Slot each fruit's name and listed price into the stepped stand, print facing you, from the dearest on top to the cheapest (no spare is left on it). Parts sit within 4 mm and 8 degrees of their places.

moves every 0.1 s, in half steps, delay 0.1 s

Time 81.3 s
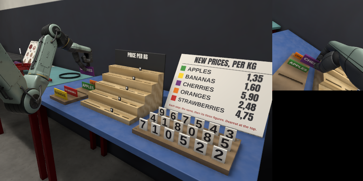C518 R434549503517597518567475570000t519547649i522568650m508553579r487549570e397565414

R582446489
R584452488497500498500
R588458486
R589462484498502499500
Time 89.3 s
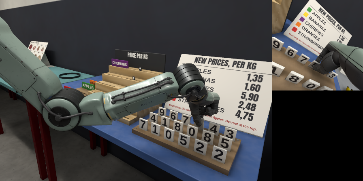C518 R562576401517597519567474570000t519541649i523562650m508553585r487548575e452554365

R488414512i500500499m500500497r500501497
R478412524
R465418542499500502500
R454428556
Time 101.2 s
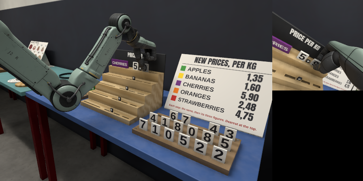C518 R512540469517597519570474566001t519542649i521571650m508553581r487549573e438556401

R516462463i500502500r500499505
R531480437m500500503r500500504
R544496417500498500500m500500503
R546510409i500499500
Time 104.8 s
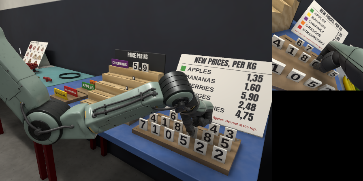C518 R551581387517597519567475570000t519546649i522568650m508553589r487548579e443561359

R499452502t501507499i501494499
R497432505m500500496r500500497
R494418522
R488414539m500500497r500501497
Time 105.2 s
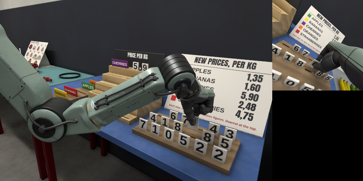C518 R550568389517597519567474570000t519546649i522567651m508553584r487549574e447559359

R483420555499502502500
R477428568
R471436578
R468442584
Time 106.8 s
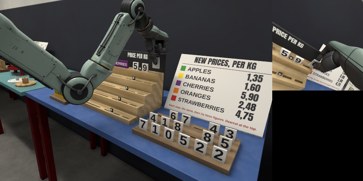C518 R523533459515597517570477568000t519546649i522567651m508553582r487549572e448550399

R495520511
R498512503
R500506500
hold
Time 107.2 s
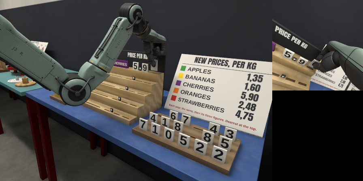C518 R522536461515597517570477568000t519546649i522567651m508553582r487549572e446552399

hold
hold
R500508500499500502500
R501514498
R499516497499500502500
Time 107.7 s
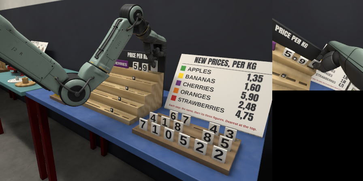C518 R523537461515597517570478568000t519546649i522567651m508553582r487549572e446552398

R499514497499500502500
R500514500498500503500
R502516501495500504500
R503512502
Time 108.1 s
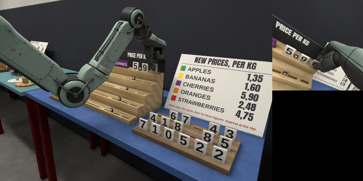C518 R523541460512598515571481568000t519547649i522567651m508553582r487549572e445552398

R502510501
R500508500499500502500
hold
hold
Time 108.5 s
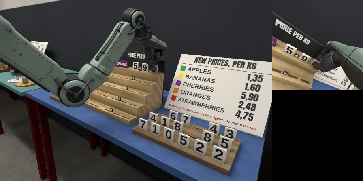C518 R523542461512598514571482568000t519547649i522568651m508553582r487549572e445552398

R498504499501500498500t500503499i500497499
R498504499502500497500t501500500i500499500
R499504497505500496500t500499500i500501500
R498504496506500494500
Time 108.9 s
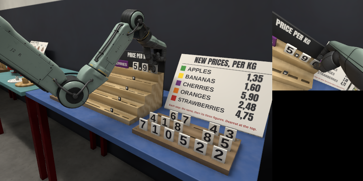C518 R523542461514598516570479568000t520547649i521569651m508553582r487549572e444554398

R498502496506500494500t500498500i500501500
R498496499505500496500
R500482500t500495500i500504499
R499466502t500492499i499507498m500500503r500499504
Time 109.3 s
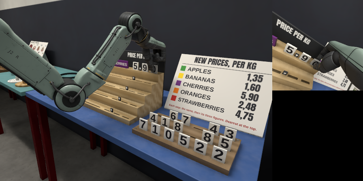C518 R522541460517597519570475567000t519544649i521571651m508553582r487549572e443555396

R480456506i499506499m500499504r500499505
R457458514t500496500i499502500m500500506r500499505
R430476523499500502500t500499500i500498500m500500503r500500504
R410494532498498503500m500500503
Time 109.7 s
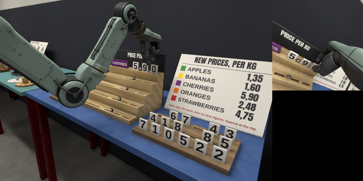C518 R513533463516597519570475567007t519538649i521576650m508552588r487548578e442554401

R400508533496498502500m500500502
R399516532
R398522529496500502500
R397524524
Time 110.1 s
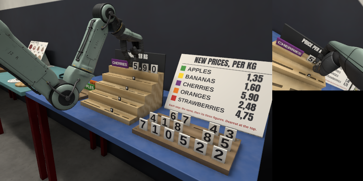C518 R491536470516597517570477568006t519538649i521574650m508552590r487549580e430560405

R399526523498498503500
R400528526
R400532526496498502500
R401536524496498502500
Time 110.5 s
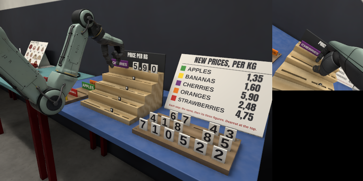C518 R468542476514598516569479569006t519538649i521574650m508552590r487549580e415566405

R403536525498498503500
R405534526498498503500
R406532527498500503500
R405534529498500503500
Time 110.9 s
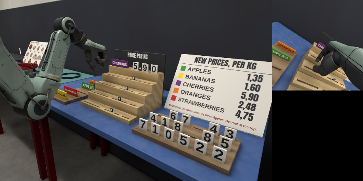C518 R447550481513598515569481569006t519538649i521574650m508552590r487549580e402570403

R407540530496498502500
R411546528
R412550526498498503500
R414552525
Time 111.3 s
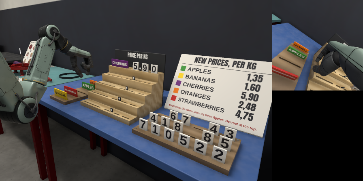C518 R426560488511599513569483570006t519538649i521574650m508552590r487549580e392573399

R420556524
R425564523499498502500
R444566520
R466566514499500502500
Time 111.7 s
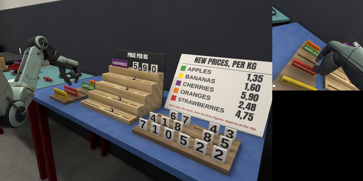C518 R410574493511599512569484571006t519538649i521574650m508552590r487549580e386575393

R484552507
R495534501
R497516501
hold
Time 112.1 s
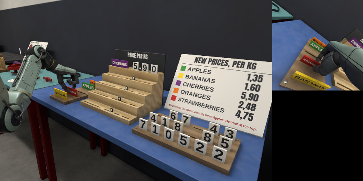C518 R408582494510599511569485571006t519538649i521574650m508552590r487549580e385576390

hold
hold
R498502499t500503500i500498500
R497502498t500504500i500496500
Rt500504500
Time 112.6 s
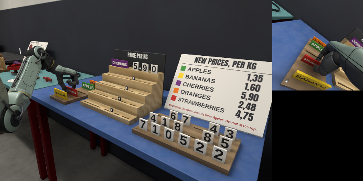C518 R407582493510599512569485571003t519540649i521572650m508552590r487549580e385576389

Rt500504500i501496500
Rt500504500i501496500
Rt500504500i501496500
Rt500504500i500496500
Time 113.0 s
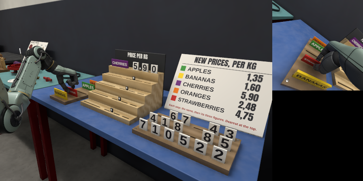C518 R407582493510599512569485571000t520545649i522568650m508552590r487549580e385576389

R500498500t500501500i500499500
R500488500t500504498i500496498m500500498r500500499
R501474498t501506498i501494498m500499496r500500496
R508452498t501507498i501494498
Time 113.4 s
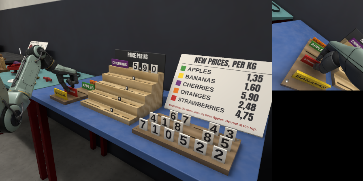C518 R407580493510599512569485571000t520545648i522567650m508552588r487549578e385576391

R520434498m500500496r500500496
R541424494497500501500m500500496r500500497
R561422492t500506498m500500496r500500497
R575428496498500499500m500500496r500500497
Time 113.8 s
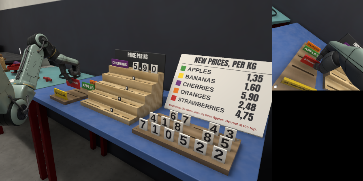C518 R414566492510599511569485571000t520546649i522567650m508552583r487549574e387574398

R580438499497502498500
R586444496m500501497r500501497
R589448493
R592454490498500499500
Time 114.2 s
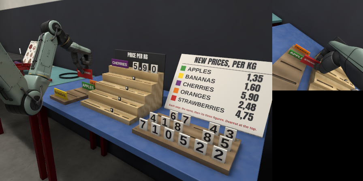C518 R435551491510599509569486571000t519546648i522567650m508553579r487549570e398567411

R596460488497502498500m500501499r500502499
R598464489497502498500
R596468493
R591480492498502499500
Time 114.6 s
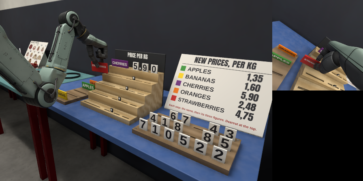C518 R456543489511599507570487571000t519546648i522567650m508553578r487551569e411561417

R582492489
R558508493499500497500
R534520497499500497500
R513520498
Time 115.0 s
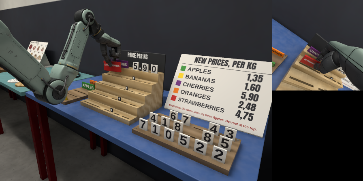C518 R470544487511599505570488571000t519546648i522567650m508553578r487551569e418559416

R502514501
R498508499
hold
hold
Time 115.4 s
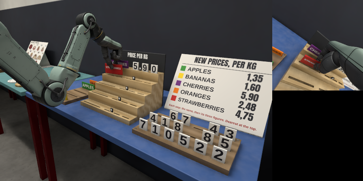C518 R470546487512599506570488570000t519546648i522567650m508553578r487551569e417560414

hold
R498504503497498498500
R496510507493496496500
R497510505495500497500
R497506501498506499500
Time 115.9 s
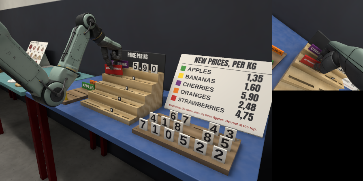C518 R470547488513599503569488572000t519546648i522567650m508553578r487551569e416560415

R498504499500510500500
R500504500500508500500
R499506502502502501500
R499508502504496505500
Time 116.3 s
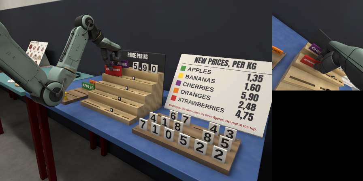C518 R470549488514599502573489568000t519546648i522567650m508553578r487551569e415561415

R502510497506496506500
R506512494508498507500
R505512496505500508500
R501508498504500505500
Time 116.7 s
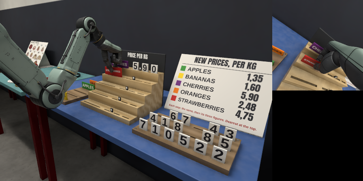C518 R470551488509599506572489569000t519546648i522567650m508553578r487551569e416562412

R501504498
Rt502506498i501494498
hold
hold
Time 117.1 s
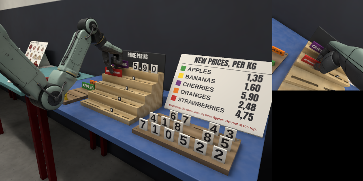C518 R470552488508599508572489569000t519546648i522567650m508553578r487551569e416563411

R499502502t501503499i501497499
R499504502t499500500i500501500
hold
R498502499t500499500
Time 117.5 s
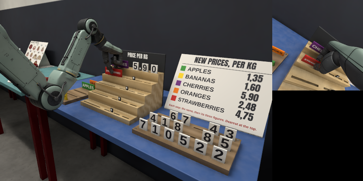C518 R470552488508599508572489569000t519545648i522568650m508553578r487551569e416563411

Rt501499500i500501500
R498498499t501498500
R501482498t501494500i499505500m500500501
R505462496i499505500m500501504r500498505
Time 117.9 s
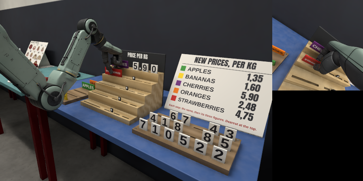C518 R470551487508599508572489569000t519543648i522570650m508554578r487551569e416562412

R519456484m500501505r500499506
R537464466m499499507r500499507
R558480446m499499506r500499506
R572496431m500500503
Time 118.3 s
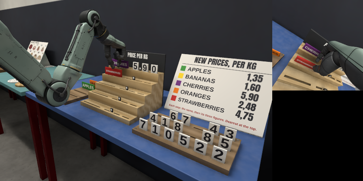C518 R478543480508599508572489569005t520539648i521574650m508553586r487549577e423559412

R575504426m500500503
R576508429501498498500
R576516432r500500501
R578524433m500500501
